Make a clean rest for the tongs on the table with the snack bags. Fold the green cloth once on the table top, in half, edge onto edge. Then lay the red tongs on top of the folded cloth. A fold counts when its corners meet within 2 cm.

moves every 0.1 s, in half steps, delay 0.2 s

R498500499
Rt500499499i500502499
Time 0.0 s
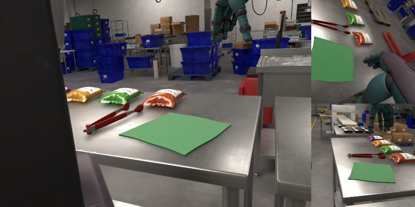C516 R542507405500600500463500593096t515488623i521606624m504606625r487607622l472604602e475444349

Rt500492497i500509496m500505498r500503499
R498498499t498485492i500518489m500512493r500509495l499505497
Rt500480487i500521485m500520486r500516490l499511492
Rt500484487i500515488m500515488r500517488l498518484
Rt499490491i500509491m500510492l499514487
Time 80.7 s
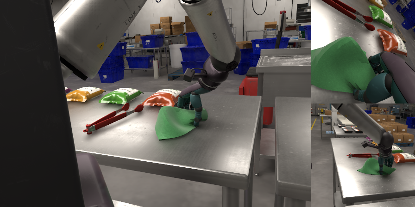C516 R522570441496600504442495581025t516533622i520570625m504576624r488582621l473584609e508466358

Rt499495501i500494500m500491500r500485500l500485499
Rt499493502i500497501r500491500l500491500
Rt498494502i500499501m500497501r500495500l500494500
Rt499495502r500496500l500496500
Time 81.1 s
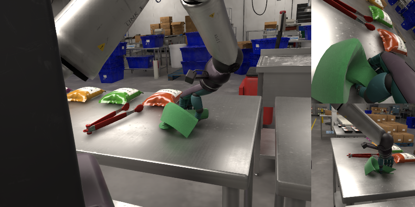C516 R522570440496600504442494581017t517532622i521563624m504565624r488564622l472565609e509466358

Rt499496501r500496500l501496500
Rt499498500m500498500
Rt499496501i501505501m500504501r500504501l500504501
Rt499489501i501514501m500514501r500514501l499513501
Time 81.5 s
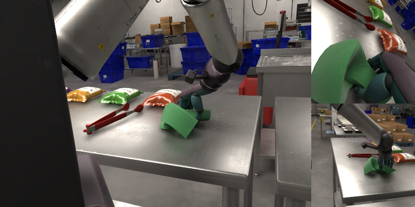C516 R522570440496600504442494581022t516525624i520563625m504563625r487560622l472561610e509466358

Rt499485501i500520501m500515500r500519500l500519500
Rt499485500i500518500m500515499r500520499l499517500
Rt500487500m500510500l501514498
Rt500489500i500503500m500506500l501508499
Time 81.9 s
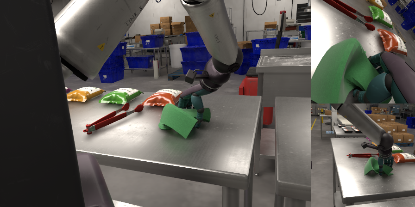C516 R522570440496600504442494581054t515513624i521583626m504580625r487581622l471581610e509466358

Rt500492500
Ri500499500
hold
R499500497
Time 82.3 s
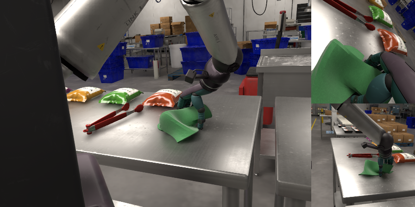C516 R522570440496600504442494581063t515506624i521584626m504584625r487585622l473587609e508466358

R499492497500500500500t500504500i500499500m500499500r500494500l500494500
R499484497499500497500t501511500i500496500m500497500
R498472499497500496500t501517499i500493499m500496499
R497466501496500495500t501514499i500493499m500495499r500497500l500498500
R497466501494500494500t500508499i500494499m500495499r500495500l500495500
R497472501t500502500i500496500m500495500r500493500l500493500
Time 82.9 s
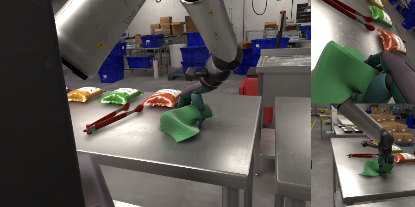C516 R522568440497600503442496581047t516518624i521579625m504581625r487579622l473581609e506464358

R498482499497500496500t499499500m500496500r500494500l500494500
R499490497m500497501r500495500l500496500
Rm500497500r500497500l500497500
Rt500499500r500498500
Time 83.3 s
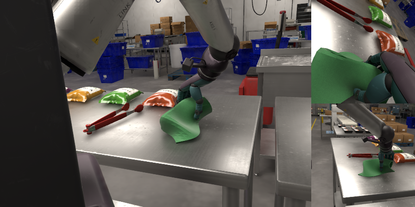C516 R522563440500600501442499581038t515522624i521575625m504575625r487572622l472574610e503462358

Rm500499500r500498500l500498500
R498498499
Rt500499501
Ri500500501
Rt500493502i500506502m500507501r500508501l500507500
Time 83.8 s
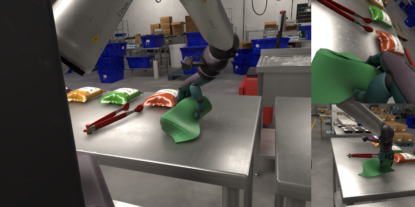C516 R522563440500600501442499581039t515520624i521575625m504573625r487569622l472571610e503461358

Rt500481501i500514502m500519501r500521502l500517499
Rt500476500i500524500m500522501r500529500l499525497
Rt500479498i500518499m500521499r500521499l500523494
Ri500512498r500515498
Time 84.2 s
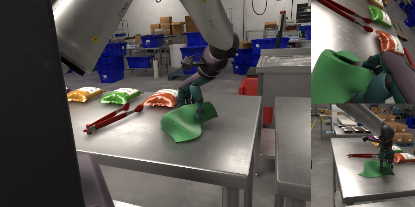C516 R522563440500600501442499581071t515504626i521589627m504590626r487588624l472588609e503461358

Rt500495499r500507499
hold
Ri500501500
hold
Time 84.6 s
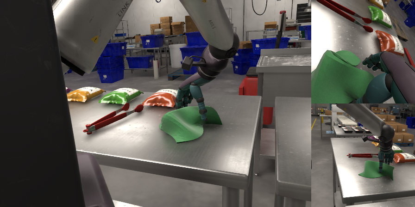C516 R522563440500600501442499581095t515492624i521601625m504601625r487602622l472601604e503461358

hold
R500474496503500504500t500513500i500488500m500488500r500489500l500496502
R503450490508498506500
R506434476516494513500t500506500i500495500m501500500r500494500l500495503
R506438460520488518500t500509500i500497500m500497500r500496500l500493503
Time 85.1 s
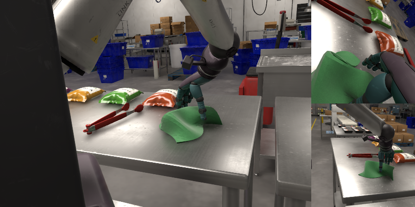C516 R523560440498600502441497581075t515502625i521591626m504592625r487594622l472598605e503461357

R506456442522480523500t500502500i500501500m500499500l500505498
R505476432523474526500t501514500i500493500m500493500l500498501e532518454
R506488426524470527500t501524498i500488500m500492500l501497501e534524466
R504494425526468528500t500496500i500499500m500499500e532526479
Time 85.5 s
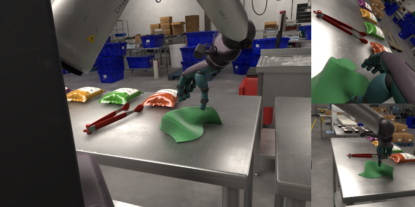C516 R523552431484598514434479572062t515511625i521588626m504590625r487590622l472597606e506461348

R505498428526468528500e533530486
R503506431524470527500m500503500e535534494
R503524445523476526500l500499500e541542504
R501542455521482525500e543550512
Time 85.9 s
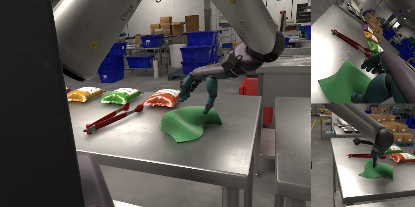C516 R524551420468592523428461557067t515506625i521588626m504589625r487590622l473592608e511465345

R501554473517490523500e541552522
R500554487513496518500l500501500e532548529
R498544495509498514500e523538528
R499534497504500509500e517528523
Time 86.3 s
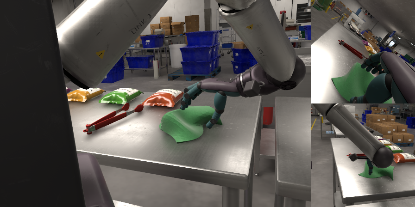C516 R524558415454584530430445546069t515504625i521589626m504589625r487590622l473591608e518473347

R498522499e510518515
R498512499501500503500e505510507
hold
hold
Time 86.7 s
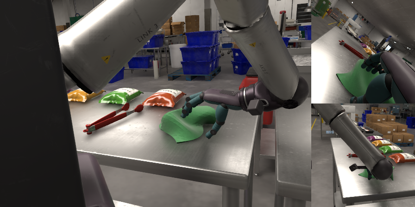C516 R524563415451581532433441545069t515504625i521589626m504589625r487590622l473592608e520477350

R498498499
hold
R495488504497502494500t500511500i500490500m500488500r500489500l500492501
R492468514487504482500
R487450525480506469500t500510500i500490500m500490500r500489500l500493501
R483438532477508463500t500502500l500495500
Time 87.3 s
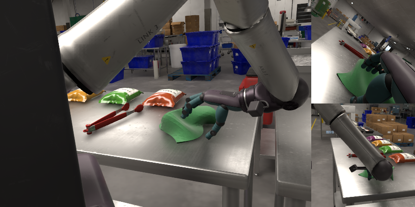C516 R523562415453583530431444546054t515512625i521581626m504580625r487582622l473585609e518475351

R480440533475508462500t500502500l500495500
R479446534473508461500t500502499i500497499m500498499
R479456534473506461500t500511498i500493498m500496499
R478468533472504460500t500501500i500500499m499500500
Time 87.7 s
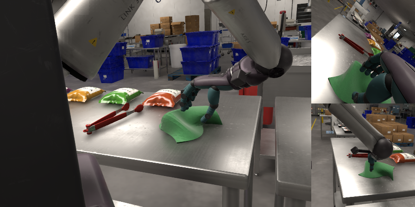C516 R522553420471593521424464555047t515515625i521577626m504577625r487577622l473580609e504461354

R478478532472502460500i500503500m500501500
R477486531471500462500i500504501m500502501
R477488531471500462500
R477490531471500462500
